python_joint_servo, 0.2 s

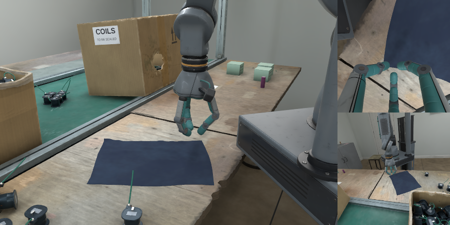R joints -56 30 137 -4 15 -8, 247 276 804, 0 -1 -100, 49 87 -1, 20, tips 0 -19 144, 15 9 143, -15 9 143. Torso joints 466. Camera -405 523 1115, 90 -26 -36, -27 -96 0
arm.servo_j([-0.976, 0.521, 2.397, -0.071, 0.263, -0.146])
arm.gripper.move(0.020)
arm.move_thumb(0.000, -0.019, 0.144)
arm.move_index(0.015, 0.009, 0.143)
arm.move_middle(-0.015, 0.009, 0.143)
torso.move(0.466)

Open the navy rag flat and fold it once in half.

arm.servo_j([-0.970, 0.520, 2.399, -0.070, 0.263, -0.146])
arm.gripper.move(0.017)
arm.move_thumb(0.000, -0.019, 0.145)
arm.move_index(0.015, 0.009, 0.144)
arm.move_middle(-0.015, 0.009, 0.144)
